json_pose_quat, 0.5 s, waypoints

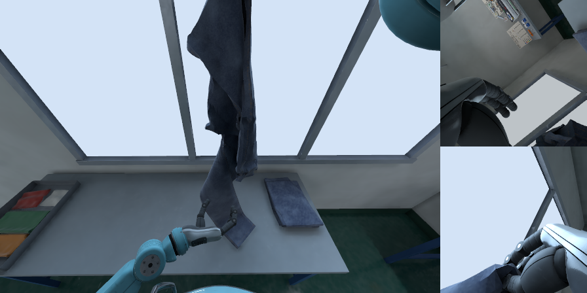R 532 -33 1101, 71 -35 -61, 40 -50 77, 0, tips 15 40 124, 24 53 125, 4 52 124. L 337 2 548, 94 -34 -9, 34 94 0, 72, tips 15 -3 124, 22 -90 125, 4 -90 125. Base. Head 0 40. Camera 96 0 1013, 77 0 -64, 0 -100 0
{"right": {"position": [0.532, -0.033, 1.101], "rotation": [0.341, 0.819, 0.363, 0.285], "gripper": 0.000, "thumb": [0.015, 0.040, 0.124], "index": [0.024, 0.053, 0.125], "middle": [0.004, 0.052, 0.124]}, "left": {"position": [0.337, 0.002, 0.548], "rotation": [0.665, 0.129, 0.726, -0.117], "gripper": 0.072, "thumb": [0.015, -0.003, 0.124], "index": [0.022, -0.090, 0.125], "middle": [0.004, -0.090, 0.125]}, "base": [0.000, 0.000, 0.000], "head": [0.000, 0.699]}

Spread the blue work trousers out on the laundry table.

{"right": {"position": [0.532, -0.032, 1.103], "rotation": [0.339, 0.820, 0.363, 0.285], "thumb": [0.018, 0.065, 0.112], "index": [0.020, 0.038, 0.117], "middle": [0.005, 0.045, 0.120]}, "left": {"position": [0.377, -0.018, 0.548], "rotation": [0.637, 0.201, 0.723, -0.174], "gripper": 0.071, "thumb": [0.015, -0.004, 0.124], "index": [0.021, -0.090, 0.125]}}
